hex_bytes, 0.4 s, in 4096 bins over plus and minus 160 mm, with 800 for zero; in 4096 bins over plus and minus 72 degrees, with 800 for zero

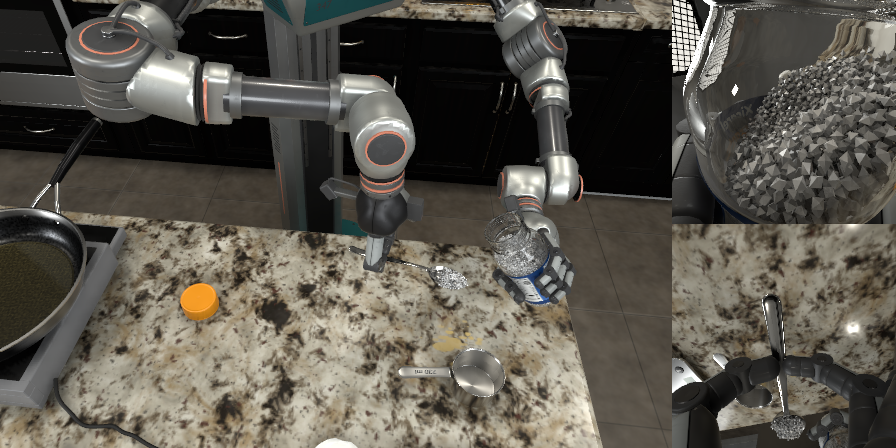R 74 598 482, 8 100 -5, 36 2 93, 1, tips 0 -12 129, 23 95 135, 0 7 131, -23 96 135. L 313 628 438, -14 3 -99, -79 61 13, 23, tips 0 28 143, 23 -12 142, 0 -12 144, -23 -18 144. Base. Camera 757, 0 73 68, 100 0 0

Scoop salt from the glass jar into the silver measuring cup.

68F65F9778097F8852FFF8008008008008008008008008008008008007A87A37888327CA64AEEE800800800800800800800800800800800800800800800
